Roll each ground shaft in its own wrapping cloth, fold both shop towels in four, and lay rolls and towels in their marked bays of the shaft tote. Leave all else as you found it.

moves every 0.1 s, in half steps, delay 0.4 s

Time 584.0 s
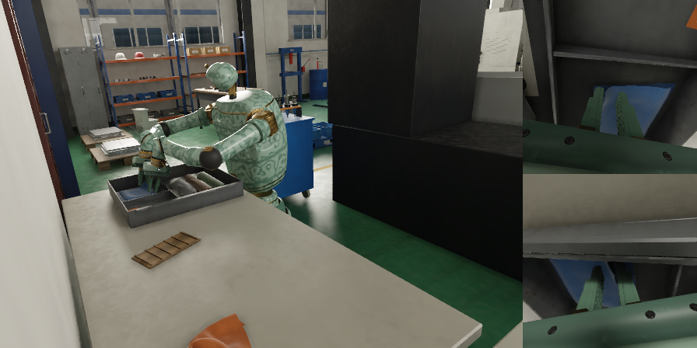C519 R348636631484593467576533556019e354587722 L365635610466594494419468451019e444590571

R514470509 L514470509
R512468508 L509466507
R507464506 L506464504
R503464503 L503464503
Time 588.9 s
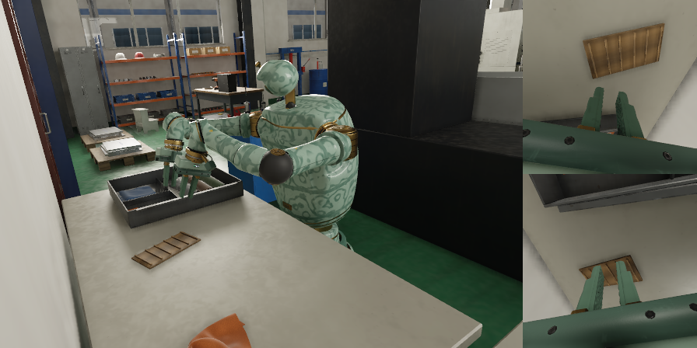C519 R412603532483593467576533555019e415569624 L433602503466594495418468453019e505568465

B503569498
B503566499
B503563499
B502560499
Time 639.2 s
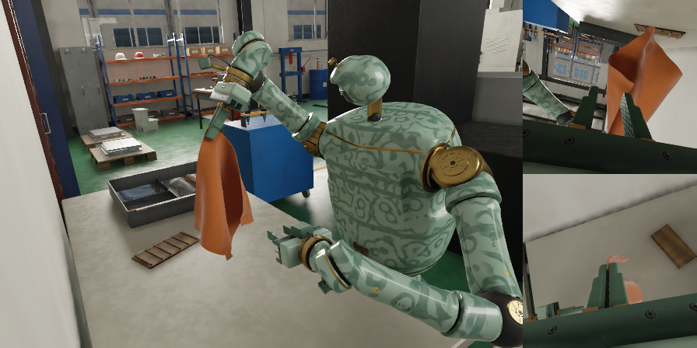C519 R467542443449582473453500589002e489515528 L503594426452513587412500452032e597613371

hold
hold
hold
hold
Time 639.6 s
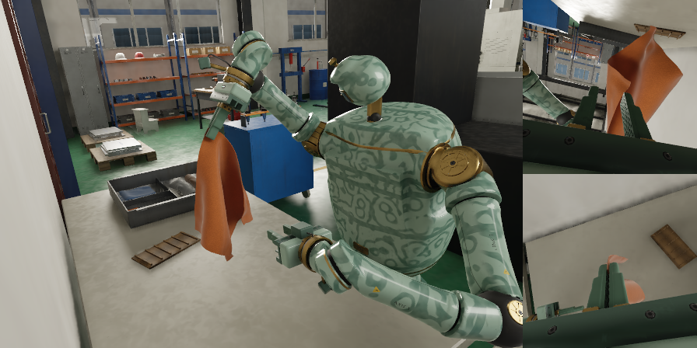C519 R467542443449582473453500589002e489515528 L503594426452513587412500452032e597613371

hold
hold
hold
hold
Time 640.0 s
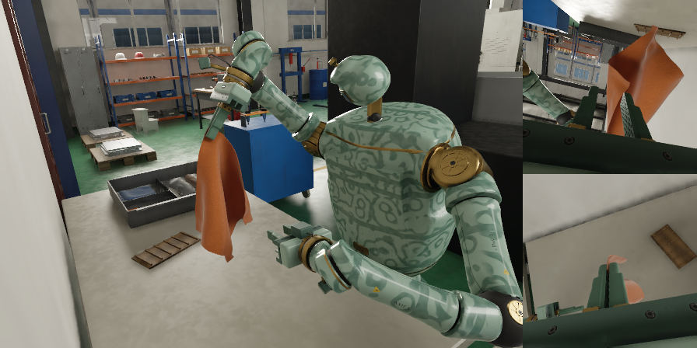C519 R467542443449582473453500589002e489515528 L503594426452513587412500452032e597613371

hold
hold
hold
hold
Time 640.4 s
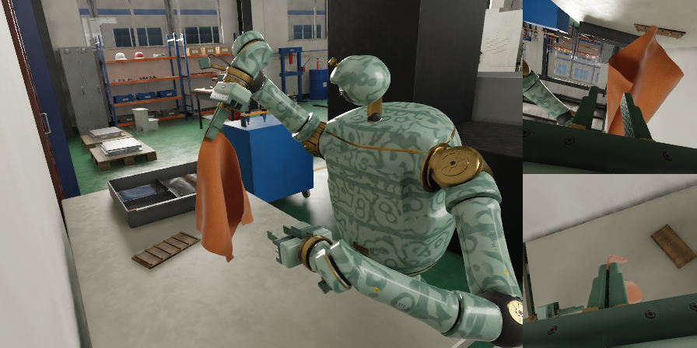C519 R467542443449582473453500589002e489515528 L503594426452513587412500452032e597613371

hold
hold
hold
hold
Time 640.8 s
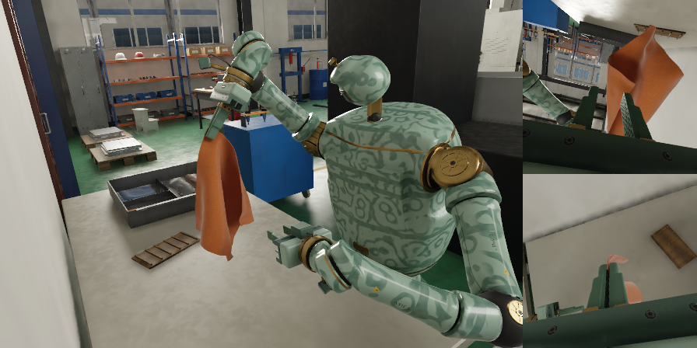C519 R467542443449582473453500589002e489515528 L503594426452513587412500452032e597613371

hold
hold
hold
hold
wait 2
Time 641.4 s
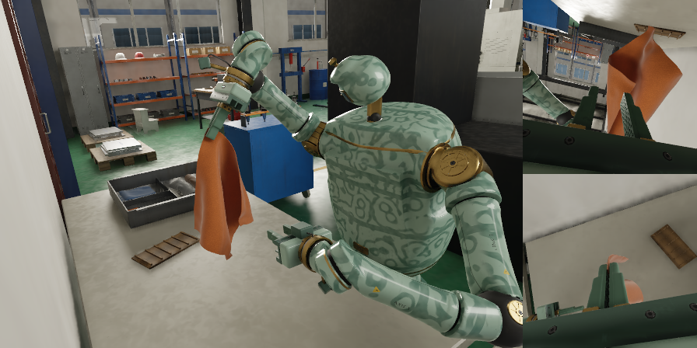C519 R467542443449582473453500589002e489515528 L503594426452513587412500452032e597613371

hold
hold
hold
hold
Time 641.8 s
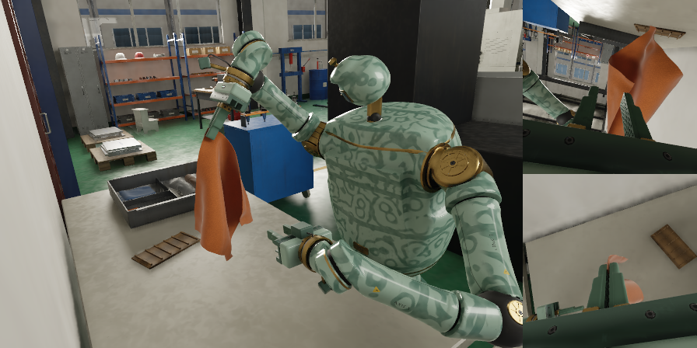C519 R467542443449582473453500589002e489515528 L503594426452513587412500452032e597613371

hold
hold
hold
hold
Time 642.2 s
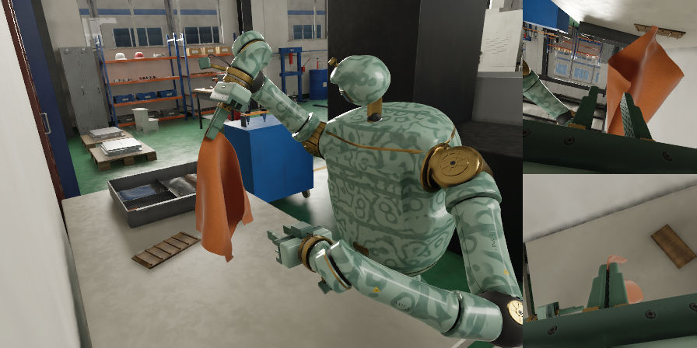C519 R467542443449582473453500589002e489515528 L503594426452513587412500452032e597613371

L495498504498504501500
L489498504498508501500
L481498507500512500500
L476496509500514500500
L472496511500518500500
L471496509500520500500
L469496510500520500500
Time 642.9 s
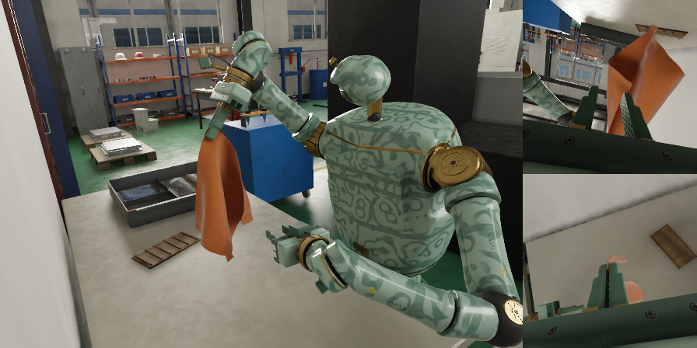C519 R467542443449582474453500589002e489515528 L502594426455513588411499454032e595613371

L468496510500518500500
L468498512498518501500
L469498510498518501500
L473498508500516500500e444486526
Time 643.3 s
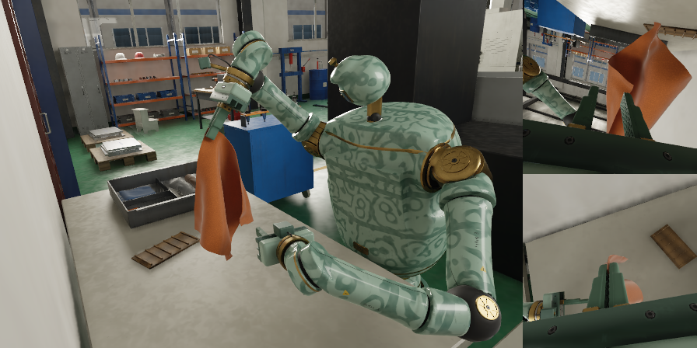C519 R467542443449582474454500589002e489515528 L496594428466513593406500466032e584611373

L477496507500514500500e452490527
L483496506500510500500e464492523
L489496504498506501500e475494518
L495498504498504501500
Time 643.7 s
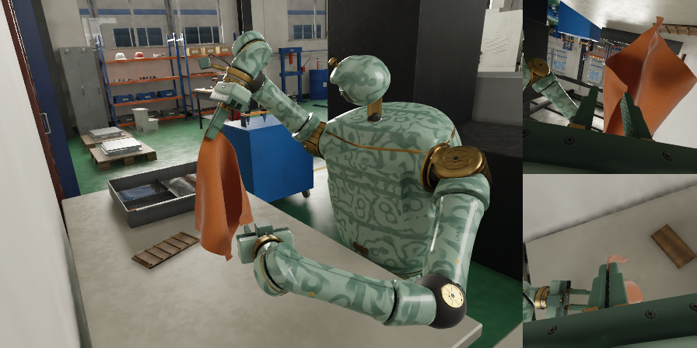C519 R467542443449582474453500589002e489515528 L489594430479513597402499479032e571607378

hold
hold
L502500499
hold
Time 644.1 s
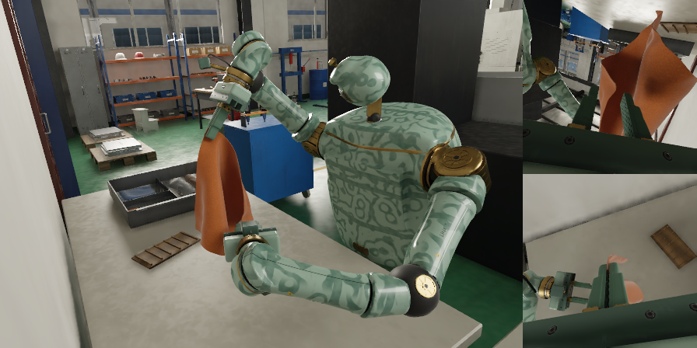C519 R467542443449582473453500589002e489515528 L485593431487513598401499487032e563605383

hold
hold
hold
hold
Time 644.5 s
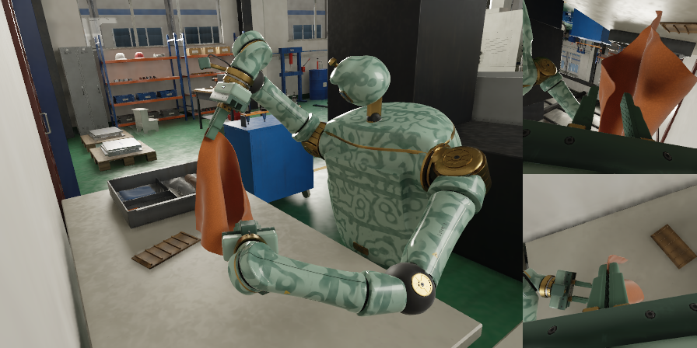C519 R467542443449582473453500589002e489515528 L485593431488514598401499488032e562605383

hold
hold
hold
L498500507
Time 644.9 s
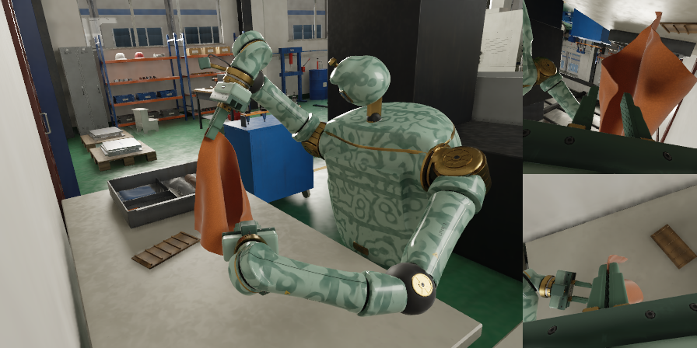C519 R467542443449582473453500589002e489515528 L485593431488514598401499488032e562605383

L494500513e492510514
L492502523e487514522
L489502528e487512522
L490500534
L490502536
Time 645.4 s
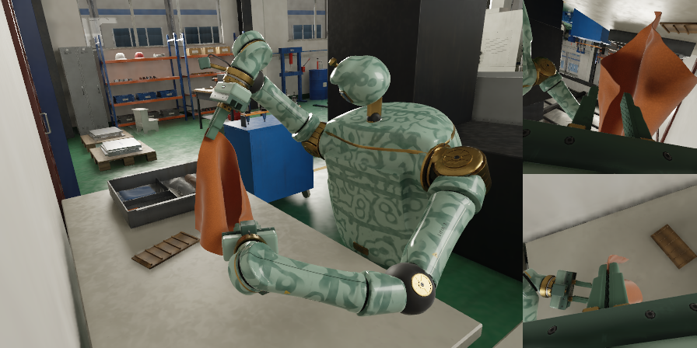C519 R467542443449582474453500589002e489515528 L485593432488514598401499488032e562605383

L494504534
L498502529
L500502522
L499500515
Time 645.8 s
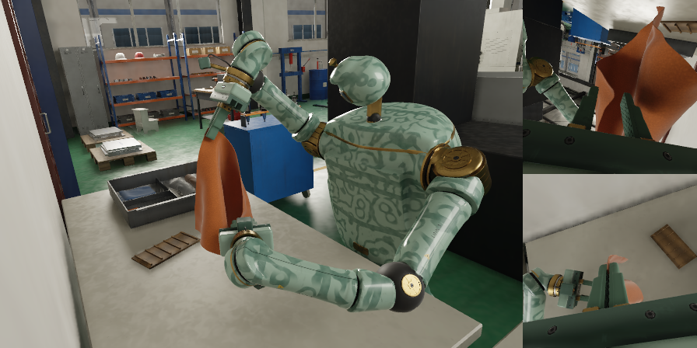C519 R467542443449582474453500589002e489515528 L483594438488514598401499488032e559607388

L501500508
hold
hold
hold
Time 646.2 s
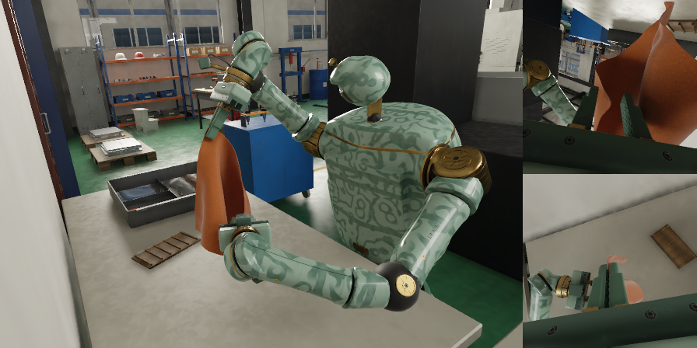C519 R467542443449582473453500589002e489515528 L482595443488514598401499488032e558609390

L501498502
hold
hold
hold
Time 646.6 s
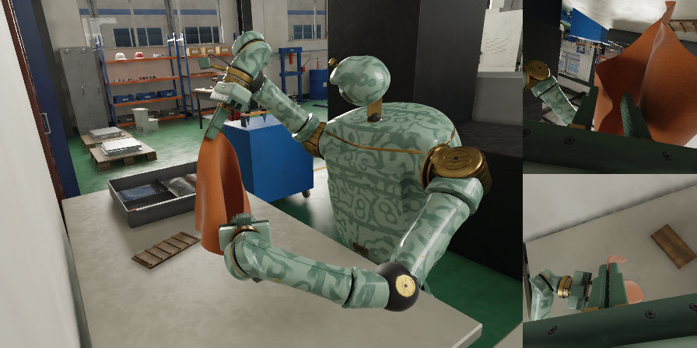C519 R467542443449582473453500589002e489515528 L482595444488514598401499488032e558609391

hold
hold
L500500500500500500468
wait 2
L503498501
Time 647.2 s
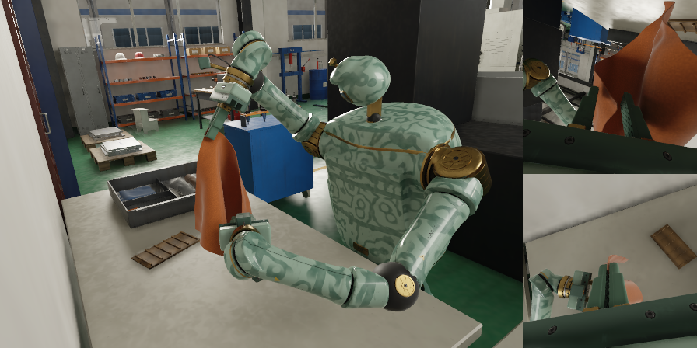C519 R467542443449582473453500589002e489515528 L482595444488514598401499488032e558609391

hold
hold
hold
hold
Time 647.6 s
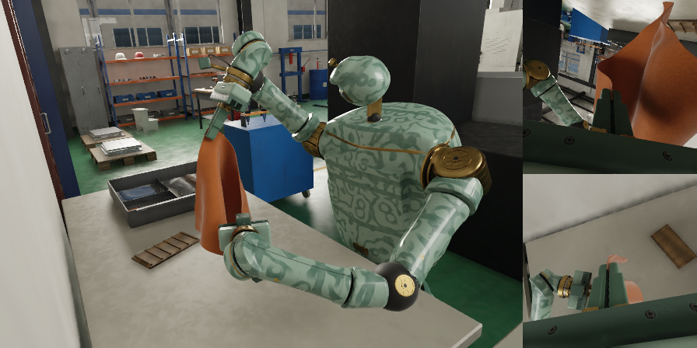C519 R467542443449582473453500589002e489515528 L482595444488514598401499488002e558609391

R500500500502500499500 L507496502499496496500
R500500500503500497500 L511494502497492493500
R500500500502498495500 L518494502496486491500
R500502500502498495500 L520492503495484487500
R497504499504500494500 L523490504494482485500
